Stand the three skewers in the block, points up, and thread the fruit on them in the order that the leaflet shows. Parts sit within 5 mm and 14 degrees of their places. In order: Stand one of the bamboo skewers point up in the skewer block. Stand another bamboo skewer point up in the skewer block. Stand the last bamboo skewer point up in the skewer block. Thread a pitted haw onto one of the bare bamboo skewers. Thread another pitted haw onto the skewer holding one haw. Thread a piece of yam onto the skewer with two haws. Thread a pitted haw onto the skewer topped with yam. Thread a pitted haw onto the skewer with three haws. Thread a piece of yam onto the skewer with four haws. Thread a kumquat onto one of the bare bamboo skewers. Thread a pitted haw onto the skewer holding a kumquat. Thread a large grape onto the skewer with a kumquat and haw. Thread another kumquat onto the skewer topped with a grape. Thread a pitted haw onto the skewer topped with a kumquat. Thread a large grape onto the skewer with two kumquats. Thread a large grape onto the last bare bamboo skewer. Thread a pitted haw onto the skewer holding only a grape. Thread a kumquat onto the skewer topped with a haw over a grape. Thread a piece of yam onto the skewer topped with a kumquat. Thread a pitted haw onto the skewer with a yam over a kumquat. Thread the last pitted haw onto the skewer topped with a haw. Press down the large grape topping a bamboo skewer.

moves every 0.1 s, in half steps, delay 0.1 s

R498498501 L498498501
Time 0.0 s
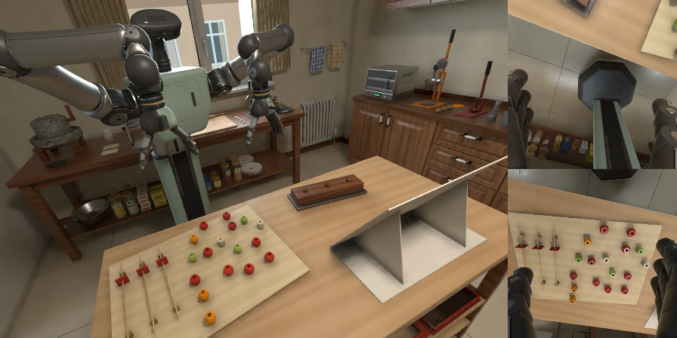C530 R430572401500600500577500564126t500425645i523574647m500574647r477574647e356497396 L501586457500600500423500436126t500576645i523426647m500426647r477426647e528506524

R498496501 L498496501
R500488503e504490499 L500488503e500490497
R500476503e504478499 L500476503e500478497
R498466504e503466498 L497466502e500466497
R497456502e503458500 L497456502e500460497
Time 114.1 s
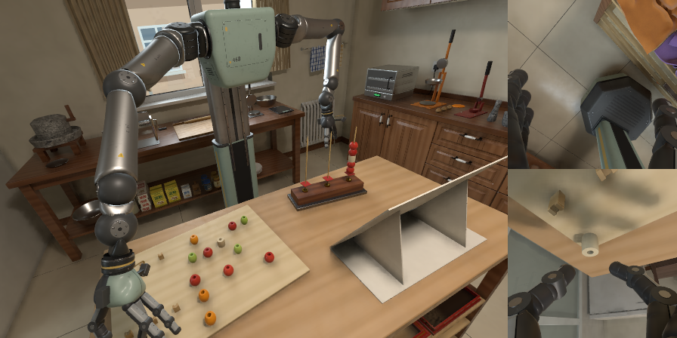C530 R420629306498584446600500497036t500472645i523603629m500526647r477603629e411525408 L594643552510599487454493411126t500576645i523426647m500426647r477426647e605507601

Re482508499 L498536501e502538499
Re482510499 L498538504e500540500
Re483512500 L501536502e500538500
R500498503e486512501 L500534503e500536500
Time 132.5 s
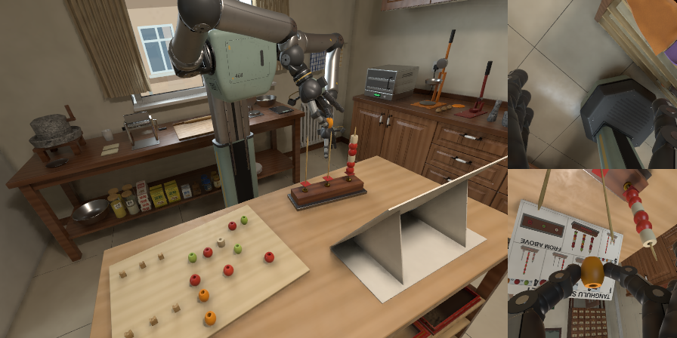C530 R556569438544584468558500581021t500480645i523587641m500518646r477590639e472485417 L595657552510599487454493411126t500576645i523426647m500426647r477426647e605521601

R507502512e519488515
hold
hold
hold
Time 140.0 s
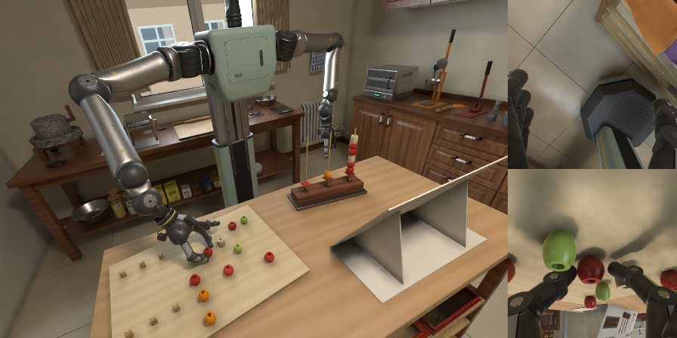C530 R449641373554584494510500599030t500475645i523603629m500523647r477599632e379526422 L594656552510599487454493411126t500576645i523426647m500426647r477426647e605521601

Rt500503499i500499501m500496499r500503497
Rt500504499i500496504m500493498r500501499
Ri500494505r500498501
Rt500505499i500494505m500493498r500498502
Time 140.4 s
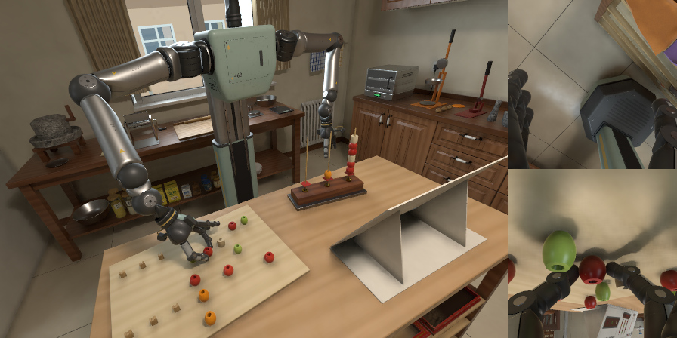C530 R449641373554584494510500599026t500477645i523599632m500521647r477597634e379526422 L594656552510599487454493411126t500576645i523426647m500426647r477426647e605521601

R500496503i500496504r500498501
R500486503
R505470504r500500499
R520448507i500498501r500502499
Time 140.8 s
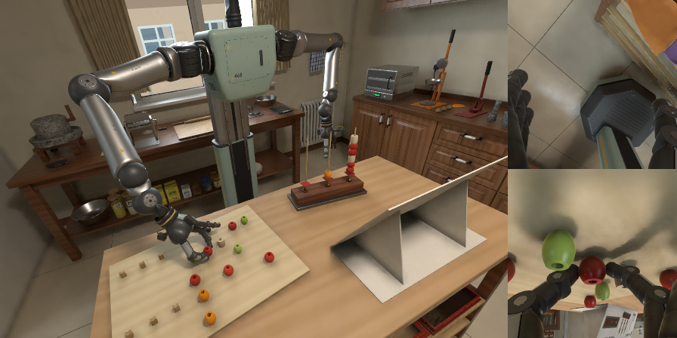C530 R449638373554584494510500599025t500478645i523594636m500521647r477591639e377525423 L594656552510599487454493411126t500576645i523426647m500426647r477426647e605521601

R535432513i500496503
R553422520500504500500
R568418526500506500500i500496503
R575422529500508500500i500499501
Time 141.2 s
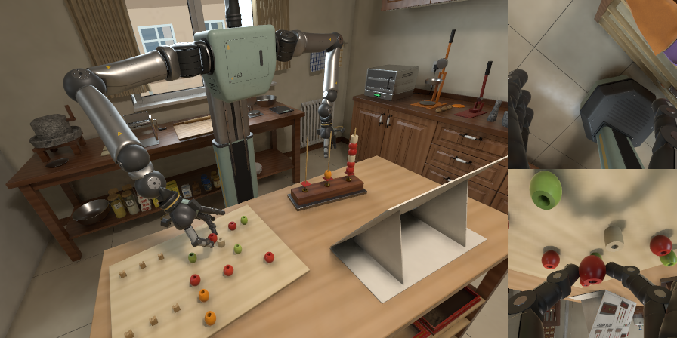C530 R460623377554584493513501599025t500478645i523591639m500521647r477594637e374521426 L594656552510599487454493411126t500576645i523426647m500426647r477426647e605521601

R579426531500512500500
R580430532500514500500i500502499r500499500
R579432535500512500500i500503498
R581432537502512499500r500498501e531482471
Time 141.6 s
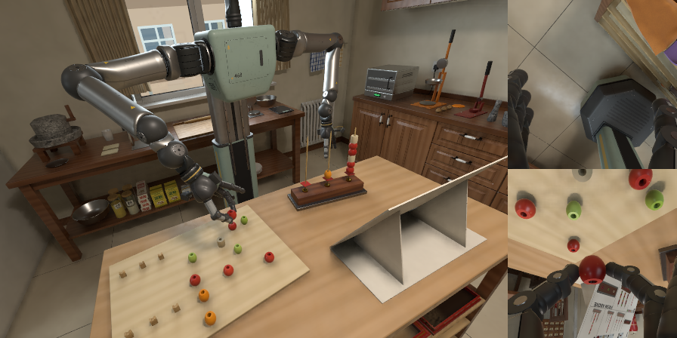C530 R475609382553584488521501598025t500478645i523591639m500521647r477593637e376519423 L594656552510599487454493411126t500576645i523426647m500426647r477426647e605521601

R581434537502512499500r500495503e541478464
R582434538500512500500e551480461
R583436543500514500500e559480458
R579438545500514500500e569472458
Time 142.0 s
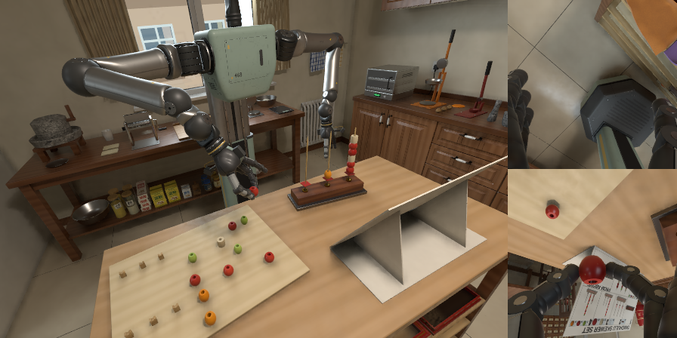C530 R493595390552584483530500595025t500478645i523593637m500521647r477588640e386514416 L594656552510599487454493411126t500576645i523426647m500426647r477426647e605521601

R579440548500512500500 Le500500500
R579440551500514500500
R579442551500514500500
R580448552500514500500
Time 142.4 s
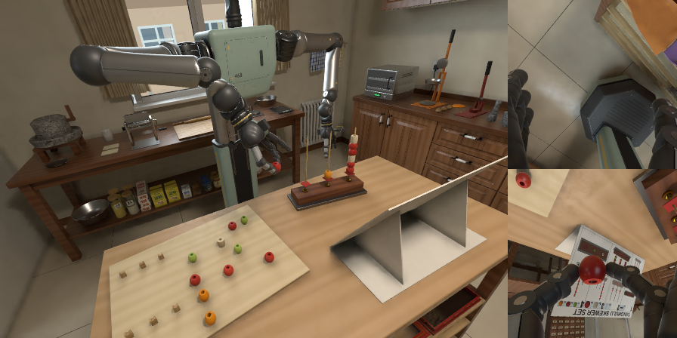C530 R510582400550584478540501592025t500478645i523593637m500521647r477588640e405506407 L594656552510599487454493411126t500576645i523426647m500426647r477426647e605521601

R581450557500512500500
R582454561500512500500
R580460562500514500500
R579466568500514500500e634452508
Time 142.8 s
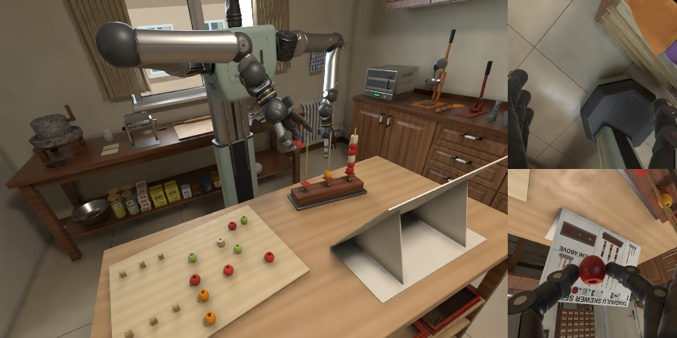C530 R528572413548584473548501588025t500478645i523594637m500521647r477588640e431496403 L595656552510599487454493411126t500576645i523426647m500426647r477426647e605521601

R577474572500514500500e636458520
R577484575500512500500e631452534
R576494573502510499500e625450548
R569502571e610468549
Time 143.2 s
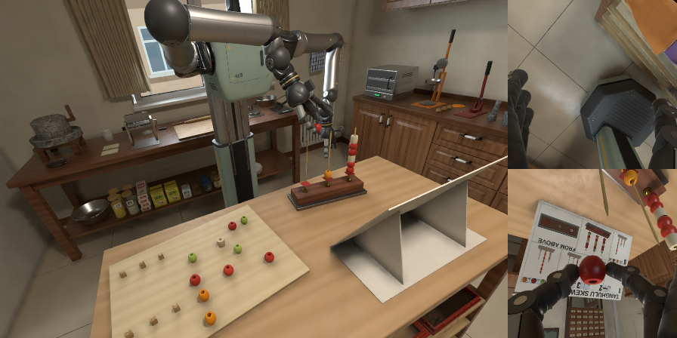C530 R546568428544584469557501582025t500478645i523594637m500521647r477588640e460485411 L595656552510599487454493411126t500576645i523426647m500426647r477426647e605521601

R557506565500502500500
R538506547
R522504529e538494524
R507502512e518488517
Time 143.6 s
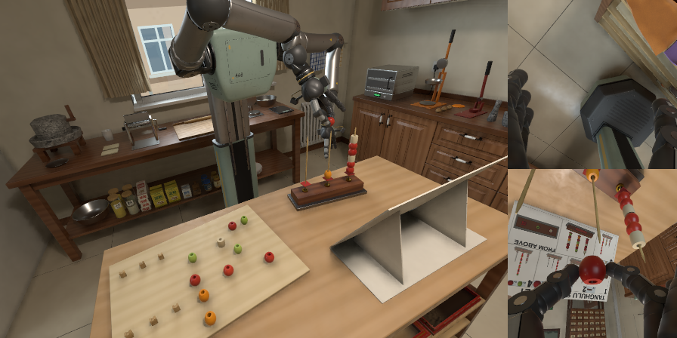C530 R558569440544584468558501581025t500478645i523594637m500521647r477588640e475483418 L595657552510599487454493411126t500576645i523426647m500426647r477426647e605521601

hold
hold
hold
hold
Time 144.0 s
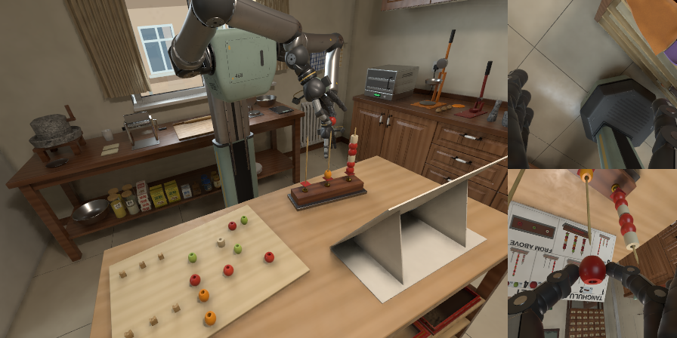C530 R558570441544584468558501581025t500478645i523594637m500521647r477588640e475482419 L594656552510599487454493411126t500576645i523426647m500426647r477426647e605521601

hold
R496498501
hold
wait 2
R496508498
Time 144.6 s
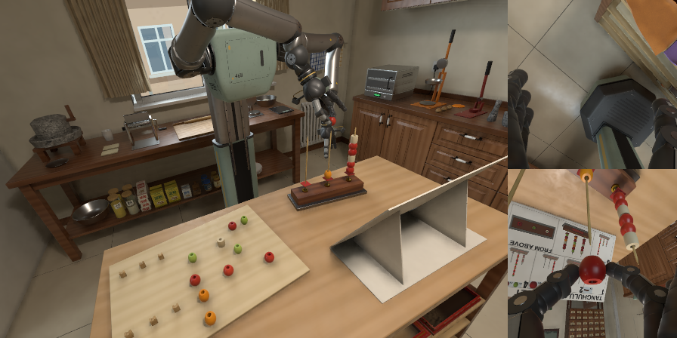C530 R558570441544584468558501581025t500478645i523594637m500521647r477588640e475482419 L595656552510599487454493411126t500576645i523426647m500426647r477426647e605521601

R498518497
R497526500
R497528500
R498528501
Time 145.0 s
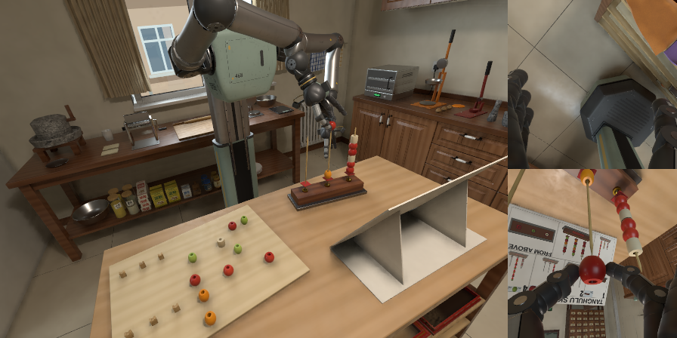C530 R558576440544584468558501581025t500478645i523594637m500521647r477588640e476486418 L595656552510599487454493411126t500576645i523426647m500426647r477426647e605521601

R497532502
R496548501
R496566498
R498580497e520550497
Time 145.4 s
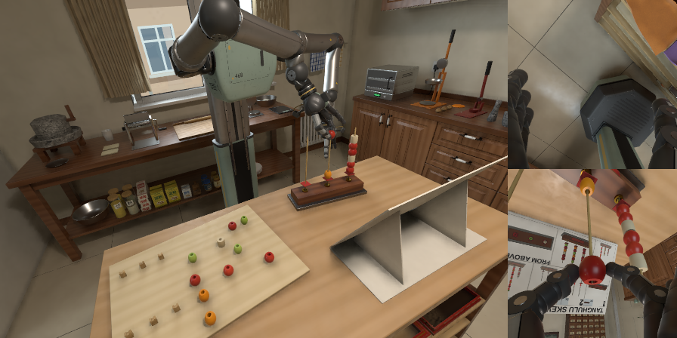C530 R558586440544584468558501581025t500478645i523594637m500521647r477588640e479493417 L595656552510599487454493411126t500576645i523426647m500426647r477426647e605521601

R498586497e519550498
R497588500
R496586501
R496570501
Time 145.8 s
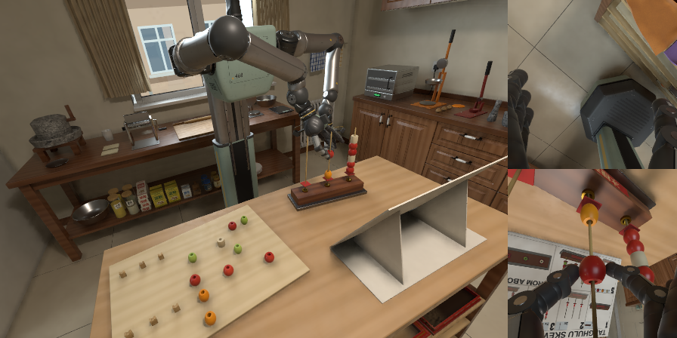C530 R559605440544584468558501581025t500478645i523594637m500521647r477588640e483505417 L595656552510599487454493411126t500576645i523426647m500426647r477426647e605521601

R497556502t500503499m500495499
R497538502t500501500m500498500
R496524501t500499500m500501500
R497508500
